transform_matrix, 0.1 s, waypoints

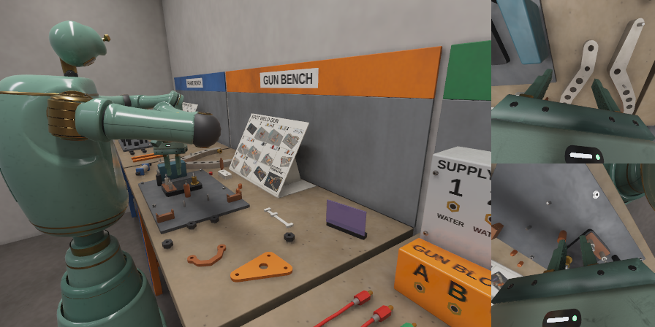R 319 -63 971, 0 0 -100, -86 50 0, 26. L 441 281 996, -1 0 -100, 29 96 -1, 76. Base. Camera 117 -1027 1287, 44 85 -30, 88 -48 -6
right matrix: -0.502 -0.865 -0.003 0.319 -0.865 0.502 0.000 -0.063 0.001 0.002 -1.000 0.971; gripper: 0.026
left matrix: -0.956 0.294 -0.012 0.441 0.294 0.956 -0.004 0.281 0.010 -0.007 -1.000 0.996; gripper: 0.076
base: 0.000 0.000 0.000

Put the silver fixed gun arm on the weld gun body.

right matrix: -0.502 -0.865 0.005 0.326 -0.865 0.502 0.001 -0.119 -0.003 -0.004 -1.000 0.974
left matrix: -0.902 0.432 -0.002 0.488 0.432 0.902 0.002 0.276 0.002 0.002 -1.000 0.976
base: 0.000 0.000 -0.001
